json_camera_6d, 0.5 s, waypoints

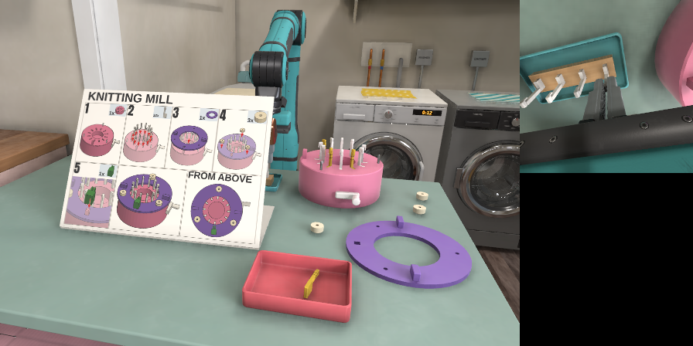R 19 -40 1020, -1 94 35, 98 8 -19, 5. Camera 399, 1 -94 -35
{"arm": {"position": [0.019, -0.040, 1.020], "rotation": [0.209, -0.343, 0.916, 0.978, 0.084, -0.192], "gripper": 0.005}}

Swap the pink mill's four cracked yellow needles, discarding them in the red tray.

{"arm": {"position": [0.022, -0.072, 1.008], "rotation": [0.217, -0.342, 0.914, 0.976, 0.087, -0.199], "gripper": 0.000}}
